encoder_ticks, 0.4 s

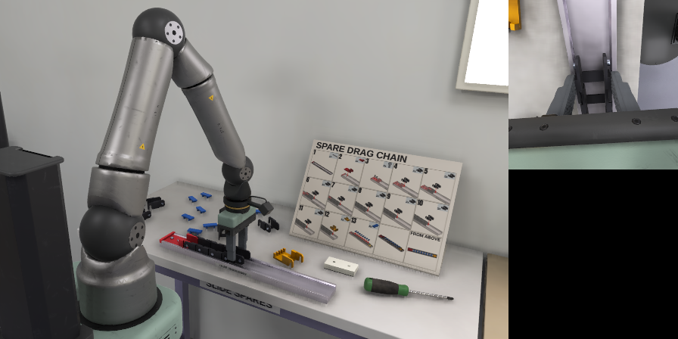R joints -8 20 -22 137 17 26 63, 376 -71 42, 0 0 -100, -100 2 0, 42. Torso joints 531. Base. Camera -469 -567 603, 83 45 -32, 48 -88 2
1955,2280,1798,3601,2245,2338,2766,42,531,0,0,2048

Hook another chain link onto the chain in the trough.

1961,2289,1804,3601,2252,2330,2759,32,531,0,0,2048
